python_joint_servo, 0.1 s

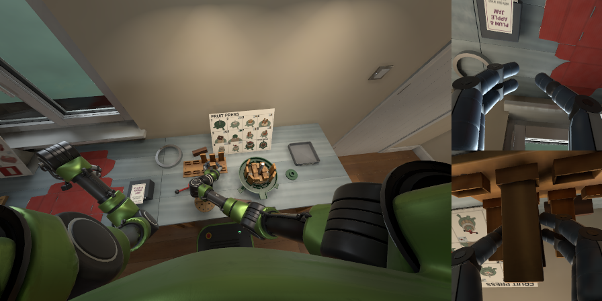R joints -52 12 59 -63 -91 -1, 527 35 75, 84 -5 -55, 6 100 0, 32, tips 0 -26 146, 12 23 147, -12 23 147. L joints 42 12 118 -25 -96 -135, 415 565 314, 18 1 -98, -7 100 0, 19, tips 0 19 145, 12 -18 147, -12 -18 147. Torso joints 740. Base. Head -6 59. Camera 100 -4 950, 51 -5 -86, -10 -99 0
right.servo_j([-0.908, 0.211, 1.034, -1.101, -1.596, -0.021])
right.gripper.move(0.032)
right.move_thumb(0.000, -0.026, 0.146)
right.move_index(0.012, 0.023, 0.147)
right.move_middle(-0.012, 0.023, 0.147)
left.servo_j([0.734, 0.211, 2.062, -0.438, -1.672, -2.351])
left.gripper.move(0.019)
left.move_thumb(0.000, 0.019, 0.145)
left.move_index(0.012, -0.018, 0.147)
left.move_middle(-0.012, -0.018, 0.147)
torso.move(0.740)
base.move(0.000, 0.000, 0.000)
head.move(-0.101, 1.029)

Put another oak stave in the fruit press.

right.servo_j([-0.908, 0.210, 1.038, -1.102, -1.597, -0.023])
right.gripper.move(0.015)
right.move_thumb(0.000, -0.010, 0.141)
right.move_index(0.012, 0.013, 0.144)
right.move_middle(-0.012, 0.012, 0.143)
left.gripper.move(0.020)
left.move_middle(-0.012, -0.017, 0.147)
